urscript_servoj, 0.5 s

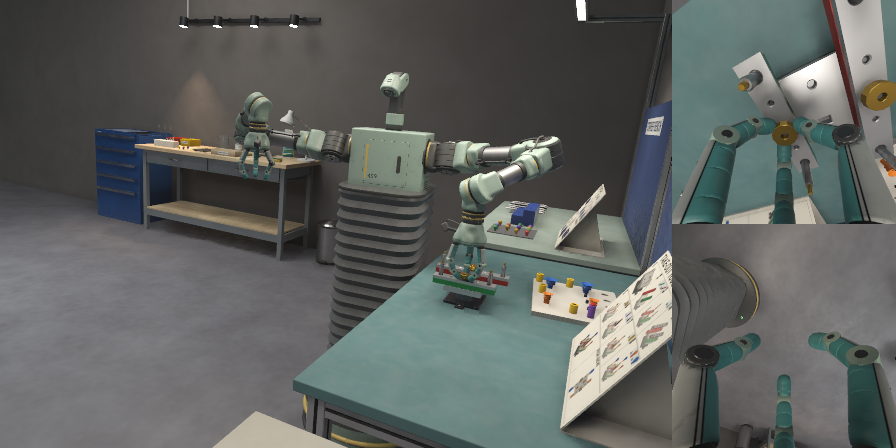R joints 123 88 -94 129 -127 144 -103, 284 -421 270, 0 0 -100, 1 -100 0, 63, tips 0 -39 147, 34 20 147, -34 20 147. L joints 110 58 -127 108 -109 80 -160, 456 353 94, 1 0 -100, -100 4 -1, 24, tips 0 20 146, 16 -10 146, -18 -10 146. Torso joints 402. Base. Camera 1818 453 513, -92 -33 -23, -36 93 7
servoj([2.1466, 1.5346, -1.6488, 2.2515, -2.2223, 2.5139, -1.7957]) # right
rq_move(143) # right
set_thumb([0.000, -0.039, 0.147]) # right
set_index([0.034, 0.020, 0.147]) # right
set_middle([-0.034, 0.020, 0.147]) # right
servoj([1.9242, 1.0170, -2.2204, 1.8766, -1.8958, 1.3958, -2.7882]) # left
rq_move(212) # left
set_thumb([0.000, 0.020, 0.146]) # left
set_index([0.016, -0.010, 0.146]) # left
set_middle([-0.018, -0.010, 0.146]) # left
set_torso([0.402])
set_base([0.000, 0.000, 0.0000])

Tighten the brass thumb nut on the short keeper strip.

set_thumb([0.000, -0.040, 0.147]) # right
set_middle([-0.034, 0.019, 0.147]) # right
servoj([1.8906, 1.0293, -2.1652, 1.8784, -1.9273, 1.4459, -2.2540]) # left
rq_move(187) # left
set_thumb([0.000, 0.027, 0.146]) # left
set_index([0.024, -0.014, 0.146]) # left
set_middle([-0.026, -0.014, 0.146]) # left
set_base([0.000, 0.000, -0.0002])
